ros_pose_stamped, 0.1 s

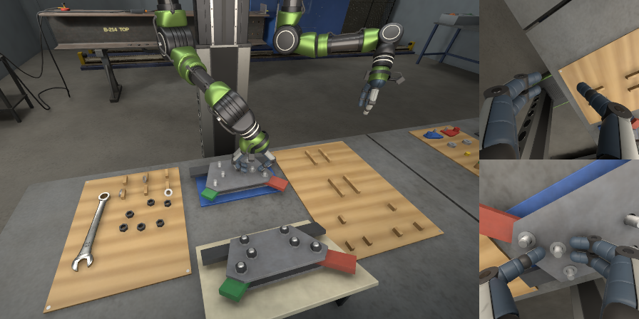R 452 -30 36, -1 1 -100, -34 -94 -1, 33, tips 0 -27 129, 12 22 131, -12 22 131. L 349 452 164, -1 0 -100, 83 -56 0, 55, tips 0 37 146, 12 -35 146, -12 -36 146. Base. Camera 969 -243 537, -74 24 -63, 28 96 4
right_pose: {position: {x: 0.4519, y: -0.0300, z: 0.0356}, orientation: {x: -0.985, y: 0.171, z: 0.004, w: 0.003}}
right_gripper: {position: 0.0326}
right_thumb: {thumb_x: 0.0000, thumb_y: -0.0275, thumb_z: 0.1288}
right_index: {index_x: 0.0115, index_y: 0.0223, index_z: 0.1307}
right_middle: {middle_x: -0.0115, middle_y: 0.0222, middle_z: 0.1306}
left_pose: {position: {x: 0.3486, y: 0.4521, z: 0.1639}, orientation: {x: -0.885, y: -0.466, z: 0.003, w: 0.001}}
left_gripper: {position: 0.0550}
left_thumb: {thumb_x: 0.0000, thumb_y: 0.0366, thumb_z: 0.1457}
left_index: {index_x: 0.0115, index_y: -0.0350, index_z: 0.1462}
left_middle: {middle_x: -0.0115, middle_y: -0.0362, middle_z: 0.1464}
base: {forward: 0.0000, left: 0.0000, turn_left: 0.000}

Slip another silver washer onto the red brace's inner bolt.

right_pose: {position: {x: 0.4521, y: -0.0361, z: 0.0610}, orientation: {x: -0.991, y: 0.132, z: 0.002, w: -0.001}}
right_gripper: {position: 0.0345}
right_thumb: {thumb_x: 0.0000, thumb_y: -0.0289, thumb_z: 0.1295}
right_index: {index_x: 0.0115, index_y: 0.0225, index_z: 0.1307}
right_middle: {middle_x: -0.0115, middle_y: 0.0224, middle_z: 0.1305}
left_pose: {position: {x: 0.3487, y: 0.4520, z: 0.1639}, orientation: {x: -0.885, y: -0.466, z: 0.002, w: 0.001}}
left_gripper: {position: 0.0555}
left_index: {index_x: 0.0115, index_y: -0.0353, index_z: 0.1462}
left_middle: {middle_x: -0.0115, middle_y: -0.0363, middle_z: 0.1464}
base: {forward: 0.0001, left: 0.0001, turn_left: 0.000}
